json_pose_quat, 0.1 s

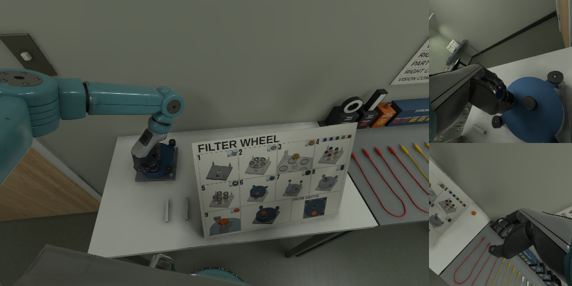R 467 -438 343, 0 0 -100, 92 39 0, 34, tips 15 22 125, 24 72 125, 6 71 125. L 419 278 84, 0 0 -100, 84 -53 -1, 30, tips 14 -24 125, 24 -68 126, 6 -69 126. Base. Head 10 52. Camera 121 14 621, 60 11 -79, 18 -98 0
{"right": {"position": [0.467, -0.438, 0.343], "rotation": [0.000, 0.554, 0.833, 0.002], "gripper": 0.034, "thumb": [0.015, 0.022, 0.125], "index": [0.024, 0.072, 0.125], "middle": [0.006, 0.071, 0.125]}, "left": {"position": [0.419, 0.278, 0.084], "rotation": [0.003, -0.876, -0.482, 0.001], "gripper": 0.030, "thumb": [0.014, -0.024, 0.125], "index": [0.024, -0.068, 0.126], "middle": [0.006, -0.069, 0.126]}, "base": [0.000, 0.000, 0.000], "head": [0.181, 0.909]}

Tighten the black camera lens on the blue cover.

{"right": {"position": [0.468, -0.438, 0.343], "thumb": [0.015, 0.022, 0.124]}, "left": {"rotation": [0.003, -0.774, -0.634, 0.001], "gripper": 0.033, "thumb": [0.015, -0.022, 0.125], "index": [0.024, -0.071, 0.126], "middle": [0.006, -0.071, 0.126]}}
